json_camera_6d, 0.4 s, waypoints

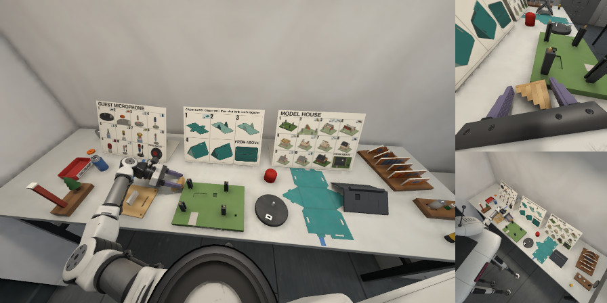R -234 141 737, 88 34 35, 17 45 -87, 72. Base. Camera 650, 0 -71 -70
{"arm": {"position": [-0.234, 0.141, 0.737], "rotation": [0.451, -0.825, -0.341, 0.172, 0.455, -0.874], "gripper": 0.072}, "base": [0.000, 0.000, 0.000]}

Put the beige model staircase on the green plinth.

{"arm": {"position": [-0.234, 0.145, 0.740], "rotation": [0.453, -0.824, -0.340, 0.173, 0.456, -0.873], "gripper": 0.032}, "base": [0.000, 0.000, 0.000]}
